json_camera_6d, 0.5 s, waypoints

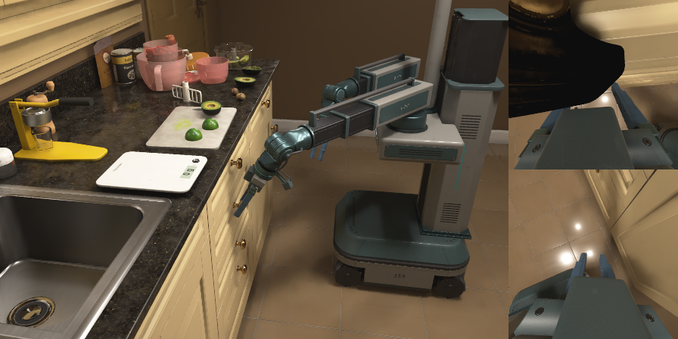R 233 -49 1680, -25 96 14, -77 -28 57, 25. L -41 112 1380, -47 73 50, 19 -46 87, 70. Camera 1420, -3 -88 -48
{"right": {"position": [0.233, -0.049, 1.680], "rotation": [-0.587, -0.029, -0.809, -0.772, -0.284, 0.569], "gripper": 0.025}, "left": {"position": [-0.041, 0.112, 1.380], "rotation": [-0.864, -0.499, -0.074, 0.193, -0.463, 0.865], "gripper": 0.070}}

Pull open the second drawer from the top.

{"right": {"position": [0.233, -0.049, 1.680], "rotation": [-0.586, -0.028, -0.810, -0.772, -0.284, 0.569], "gripper": 0.025}, "left": {"position": [-0.041, 0.112, 1.380], "rotation": [-0.864, -0.498, -0.074, 0.193, -0.464, 0.865], "gripper": 0.020}}
